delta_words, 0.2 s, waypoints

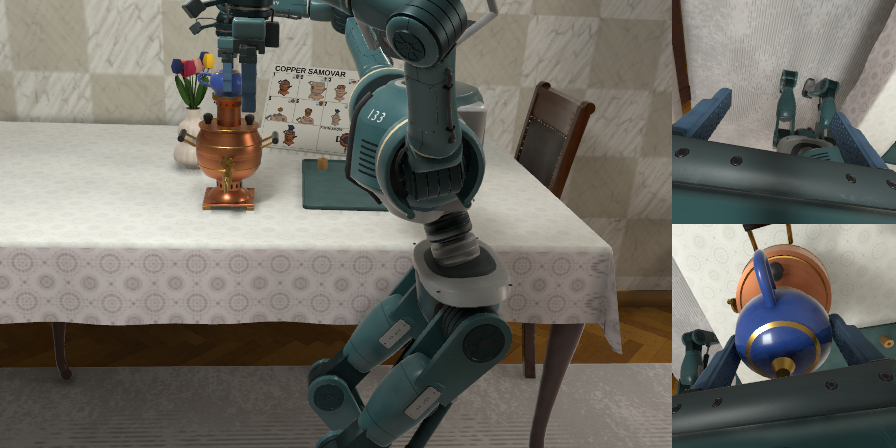R -260 360 1861, 0 100 0, -9 0 100, 93. L -125 235 1122, 0 100 0, -10 0 100, 110. Base. Camera 1466, 2 37 93, 100 -5 0

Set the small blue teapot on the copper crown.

R down 3 close 5 L right 0 B500500500
